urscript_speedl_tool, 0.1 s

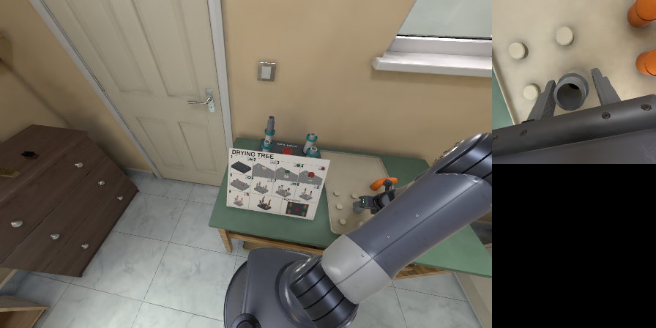R 542 715 336, 5 94 34, 99 0 -15, 52. Base. Head 10 51. Camera 769, 0 77 63, 100 0 0

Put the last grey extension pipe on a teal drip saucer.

speedl(in_tool([-0.003, 0.002, 0.002, 0.00, 0.00, 0.00]), a=5)
rq_move(227)
set_base([0.000, 0.000, 0.00])
set_head([0.00, 0.00])
